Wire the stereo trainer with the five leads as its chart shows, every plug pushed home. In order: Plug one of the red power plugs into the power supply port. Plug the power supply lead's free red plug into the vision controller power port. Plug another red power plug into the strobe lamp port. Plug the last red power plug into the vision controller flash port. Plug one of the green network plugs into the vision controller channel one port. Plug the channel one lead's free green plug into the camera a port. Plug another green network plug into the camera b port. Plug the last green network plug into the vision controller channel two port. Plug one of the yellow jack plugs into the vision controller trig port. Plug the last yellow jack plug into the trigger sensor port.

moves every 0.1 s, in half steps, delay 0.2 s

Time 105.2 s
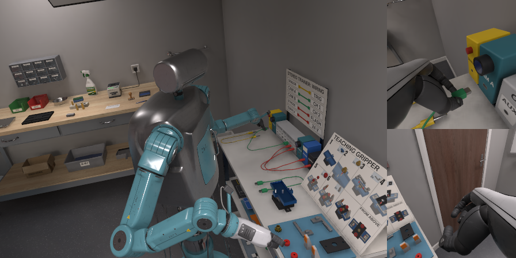C527 R534667398555570546565500424011t517528606i518566608m506543574e427667405 L587720659549587509519500402004t516467624i516441625m506455562e499680605

L500500500
Lt501488496
Li502514495
hold
L504500500501500502500
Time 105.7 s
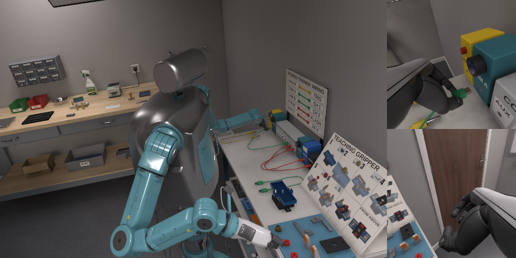C527 R534667398555570546565500424011t517528606i518566608m506543574e427667405 L590721659549587509518500402004t517467624i516440626m506455562e502680605

L514502501504500507500
L524500502506502510500
L524500502506502510500
L519500501
L513500502502500503500
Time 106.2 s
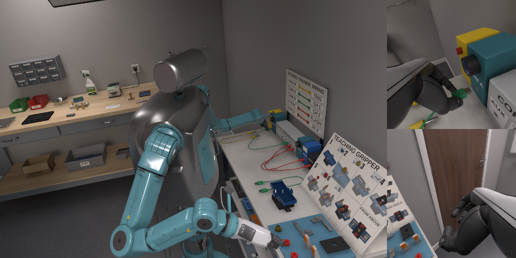C527 R534667398555570546565500424011t517528606i518566608m506543574e427667405 L593721660545589511517504402005t517467624i516440625m506455562e507678605

L511500503
L511498503
L510500501t501486496i502515495
L507500501t502483494i503518493
Lt503480492i504521491
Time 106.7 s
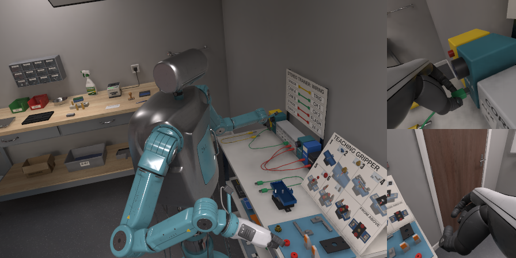C527 R534667397555570546565500424011t517528606i518566608m506543574e427667405 L596721660542590513517506402005t516467624i516441625m506455562e510677605

Lt504477491i505523490
Lt504474490i505526488
L504500500t505472488i506528486
L508500498
L514500497
